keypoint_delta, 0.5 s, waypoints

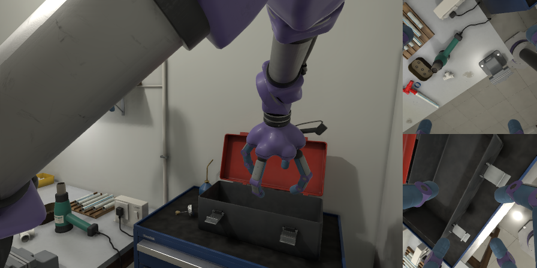R 197 213 630, 12 90 41, -67 38 -64, 112, tips 0 -71 179, 60 0 179, 0 60 179, -60 0 179. L -460 44 1005, 0 100 0, 93 0 -36, 195, tips 0 110 179, 110 0 179, 0 -110 179, -110 0 179. Camera 1433, 0 15 99, 100 -1 0

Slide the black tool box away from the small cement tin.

R517588551491529445490467568t500523500i483500500m500483500r517500500 L500500500501500500501500500
